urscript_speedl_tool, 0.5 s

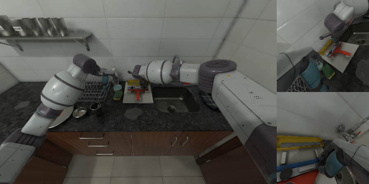R 55 571 708, -2 100 0, 64 1 77, 17, tips 21 40 153, 34 77 154, 9 78 154. L -207 431 547, -1 100 0, -41 0 -91, 86, tips 21 -5 153, 30 -111 155, 6 -112 154. Base. Head 0 42. Camera 645, 0 67 74, 100 0 0

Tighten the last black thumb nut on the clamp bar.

speedl(in_tool([-0.001, 0.001, -0.001, 0.00, 0.00, 0.40]), a=5) # right
rq_move(214) # right
set_thumb([-0.004, -0.027, 0.006]) # right
set_index([0.003, 0.016, 0.004]) # right
set_middle([0.001, 0.012, 0.004]) # right
speedl(in_tool([0.000, 0.000, 0.000, 0.00, 0.00, 0.00]), a=5) # left
rq_move(70) # left
set_thumb([0.000, 0.000, 0.000]) # left
set_index([0.000, 0.000, 0.000]) # left
set_middle([0.000, 0.000, 0.000]) # left
set_base([0.000, 0.000, 0.000])
set_head([0.00, 0.00])
